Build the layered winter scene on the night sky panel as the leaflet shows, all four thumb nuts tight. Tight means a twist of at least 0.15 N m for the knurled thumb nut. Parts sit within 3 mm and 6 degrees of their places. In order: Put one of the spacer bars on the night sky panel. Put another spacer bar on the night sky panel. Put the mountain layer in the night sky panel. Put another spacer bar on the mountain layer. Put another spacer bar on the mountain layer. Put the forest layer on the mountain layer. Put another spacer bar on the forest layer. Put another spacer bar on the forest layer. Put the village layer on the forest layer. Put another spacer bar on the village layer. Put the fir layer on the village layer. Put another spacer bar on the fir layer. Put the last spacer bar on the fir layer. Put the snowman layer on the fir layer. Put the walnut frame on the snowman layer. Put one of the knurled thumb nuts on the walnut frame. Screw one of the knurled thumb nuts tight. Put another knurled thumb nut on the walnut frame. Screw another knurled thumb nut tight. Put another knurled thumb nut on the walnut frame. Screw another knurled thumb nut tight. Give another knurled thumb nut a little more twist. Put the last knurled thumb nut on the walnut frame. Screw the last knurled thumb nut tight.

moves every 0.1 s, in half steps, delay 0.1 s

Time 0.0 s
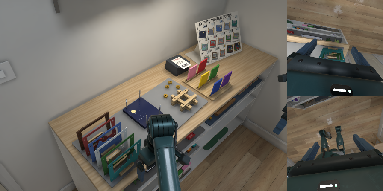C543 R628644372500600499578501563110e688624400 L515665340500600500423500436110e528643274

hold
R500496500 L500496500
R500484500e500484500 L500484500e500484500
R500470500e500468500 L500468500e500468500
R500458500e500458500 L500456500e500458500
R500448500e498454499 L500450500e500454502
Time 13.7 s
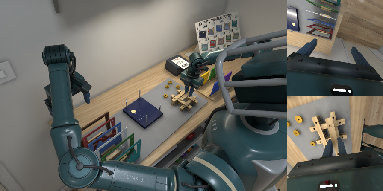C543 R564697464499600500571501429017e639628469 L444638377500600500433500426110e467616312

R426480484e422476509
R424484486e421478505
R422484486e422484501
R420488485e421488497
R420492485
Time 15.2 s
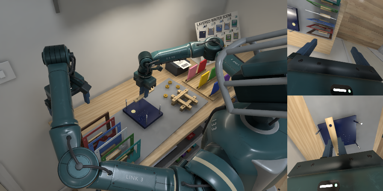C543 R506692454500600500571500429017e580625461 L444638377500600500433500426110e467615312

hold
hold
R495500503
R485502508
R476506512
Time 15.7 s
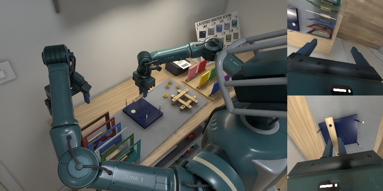C543 R504692454499600500571500429017e579625461 L444638377500600500433500426110e467615312

R471506516500502500500
R467506517
R465508517
R467512517
R470516514
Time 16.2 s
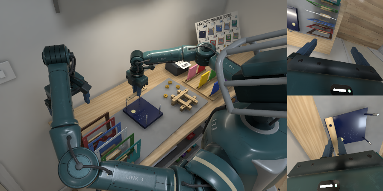C543 R496694459500600500570500429017e571629456 L444638377500600500433500426110e467615312

R476516512
R484514508
hold
hold
R500500500
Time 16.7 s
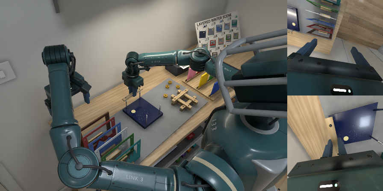C543 R491697461500600500570500429017e565632451 L444638377500600500433500426110e467615312

hold
hold
R502504500
R504506499
hold
hold
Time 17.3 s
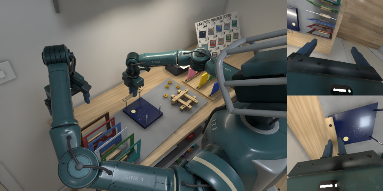C543 R492698461499600500570500429017e565633451 L444638377500600500433500426110e467615312

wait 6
R502500500
hold
R500502502
R500506502
R500510500
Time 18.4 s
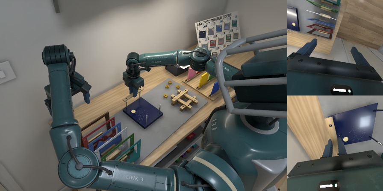C543 R492698461499600500570500429017e566633452 L444638377500600500433500426110e467615312

R500510500
R500510500
R500510500
R500512500
R500512500
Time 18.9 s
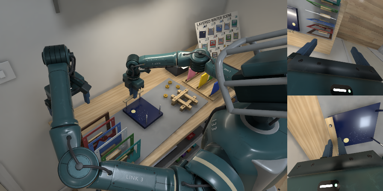C543 R492701461500600500570500429017e566634451 L444638377500600500433500426110e467615312

R500510500
R500510500
R500512500
R500512500
R500512500
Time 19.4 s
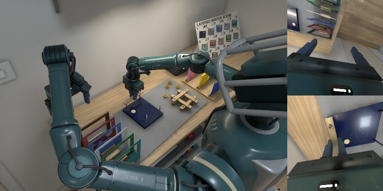C543 R492704461499600500570500429017e565636451 L444638377500600500433500426110e467615312

R500510500
R500510500
R500512500
R500512500
R500510500
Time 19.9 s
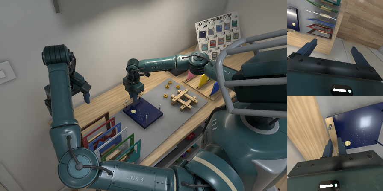C543 R492707461500600500570500429017e565638451 L444638377500600500433500426110e467615312

R500510500
R500512498
R498512500
R498510500
R500510500
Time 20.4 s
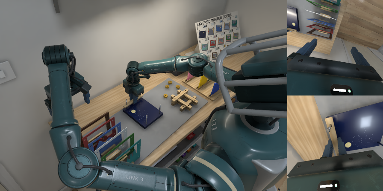C543 R492711461499600500570500429017e564639450 L444638377500600500433500426110e467615312

R500512500
R500512500
R500510500
R500510500
R502510500
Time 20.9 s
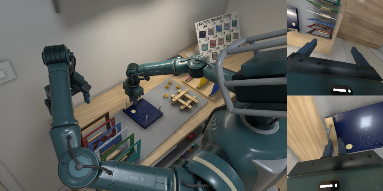C543 R492714461500600500570500429017e564641450 L444638377500600500433500426110e467615312

R502508501
R500504502
hold
R500500500
hold
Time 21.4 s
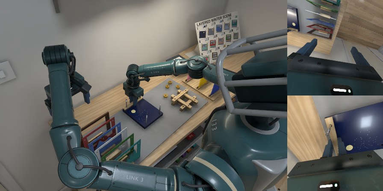C543 R492715461499600500570500429017e564642450 L444638376500600500433500426110e467615312

hold
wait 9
R500500500500500500517
hold
hold
hold
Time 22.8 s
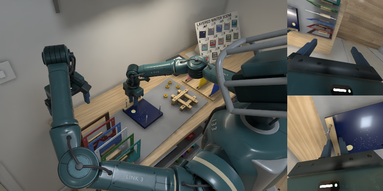C543 R492715461499600500570500429028e564642450 L444638377500600500433500426110e467615312

hold
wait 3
R500484500
R500464500
R502444500
R504430499
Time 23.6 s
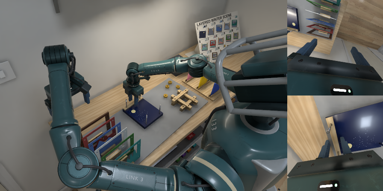C543 R492711461499600500570501429034e565640450 L444638377500600500433500426110e467615312

R506422500
R515426502
R542452510
R568482516
R583500518
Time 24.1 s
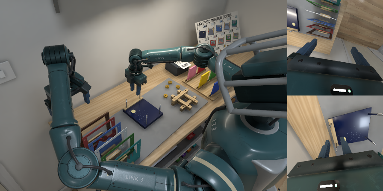C543 R497693462499600500570501429034e571629456 L444638376500600500433500426110e467615312

R585506518500498500500
R581508519
R583508520
R583508518
R583510518500500498500e577494520
